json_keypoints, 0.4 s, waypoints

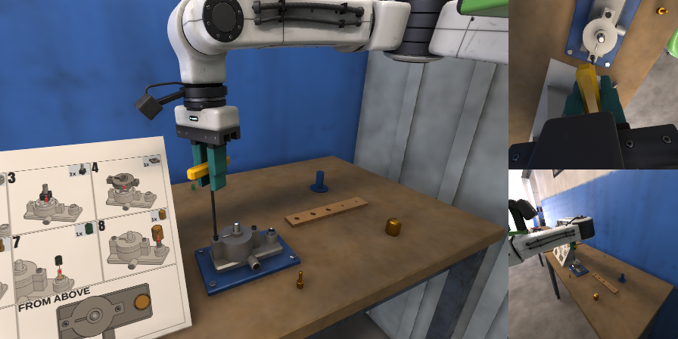R 748 313 192, 0 0 -100, -81 -59 0, 20. Base. Camera 356 364 364, 88 -29 -37, -31 -95 -2
{"arm": {"points": [748.3, 313.3, 312.1, 763.8, 325.1, 192.0, 731.6, 301.7, 192.1]}, "base": [0.0, 0.0, 0.000]}

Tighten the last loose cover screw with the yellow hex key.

{"arm": {"points": [749.5, 315.6, 312.8, 749.8, 325.4, 192.8, 748.2, 305.4, 192.8]}, "base": [0.1, 0.0, 0.000]}
